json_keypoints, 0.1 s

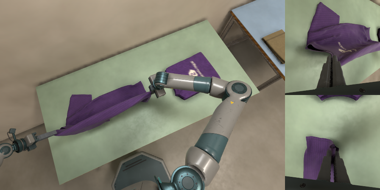R 558 -346 190, 18 10 -98, -98 2 -18, 8. L 564 310 195, 19 -62 -76, 0 -77 64, 3. Base. Camera 214 -159 1234, 31 -11 -94, -41 -91 -3
{"right": {"points": [535.9, -358.4, 307.8, 571.2, -346.1, 192.9, 543.8, -345.6, 187.9]}, "left": {"points": [541.5, 385.4, 286.3, 564.0, 301.8, 202.5, 564.1, 319.2, 188.1]}, "base": [0.0, 0.0, 0.000]}

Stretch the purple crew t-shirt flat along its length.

{"right": {"points": [497.9, -358.4, 264.0, 527.5, -346.5, 147.6, 500.2, -345.9, 143.9]}, "left": {"points": [505.1, 388.4, 243.3, 521.0, 304.0, 158.9, 521.0, 319.4, 145.9]}, "base": [0.0, -0.1, 0.000]}
